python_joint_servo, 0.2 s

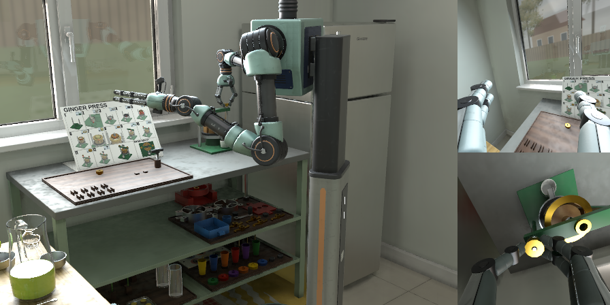R joints 51 40 42 25 -100 -73, 553 -611 213, 0 0 -100, 72 69 0, 20, tips 0 -20 145, 12 18 146, -12 17 146. L joints -15 8 132 -4 -23 91, 549 249 373, 100 -2 8, -1 -98 -18, 126, tips 0 75 145, 12 -74 147, -12 -74 147. Torso joints 852. Base. Camera -478 1781 650, 38 -89 -26, -92 -39 -1
right.servo_j([0.894, 0.705, 0.741, 0.428, -1.742, -1.273])
right.gripper.move(0.020)
right.move_thumb(0.000, -0.020, 0.145)
right.move_index(0.012, 0.018, 0.146)
right.move_middle(-0.012, 0.017, 0.146)
left.servo_j([-0.254, 0.144, 2.305, -0.062, -0.394, 1.589])
left.gripper.move(0.126)
left.move_thumb(0.000, 0.075, 0.145)
left.move_index(0.012, -0.074, 0.147)
left.move_middle(-0.012, -0.074, 0.147)
torso.move(0.852)
base.move(0.000, 0.000, 0.000)

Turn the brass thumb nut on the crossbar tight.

right.servo_j([0.885, 0.707, 0.754, 0.434, -1.751, -0.737])
right.gripper.move(0.005)
right.move_thumb(0.000, -0.005, 0.140)
right.move_index(0.012, 0.007, 0.143)
right.move_middle(-0.012, 0.008, 0.143)
left.servo_j([-0.255, 0.148, 2.306, -0.067, -0.393, 1.598])
